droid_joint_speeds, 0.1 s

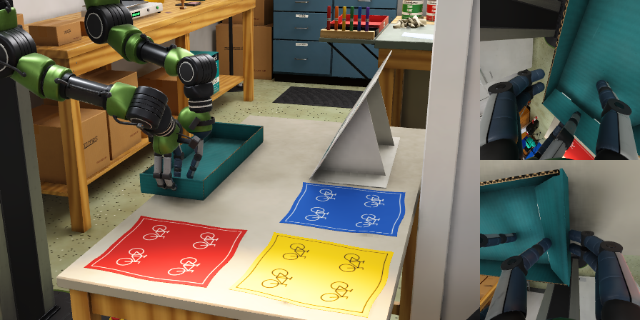R joints -5 4 73 51 -78 84, 471 -78 39, 0 18 -98, 0 -98 -18, 25, tips 0 -22 147, 12 20 146, -12 20 145. L joints -22 10 72 2 -76 -142, 420 17 60, -55 -24 -80, 79 18 -59, 82, tips 0 68 148, 12 -31 146, -12 -31 147. Torso joints 785. Base. Camera 1126 -1437 621, -32 89 -34, 94 33 -1

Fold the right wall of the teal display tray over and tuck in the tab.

[-0.17, 0.02, 0.00, -0.29, 0.14, 0.21, 0.93, 0.000, 0.000, 0.000, 0.000, 0.000, 0.000, 0.000, 0.000, 0.000, 0.00, 0.00, 0.00, 0.00, 0.00, 0.00, 0.31, 0.000, 0.000, 0.000, 0.000, 0.000, 0.000, 0.000, 0.000, 0.000, 0.000, 0.000, 0.000, 0.00]
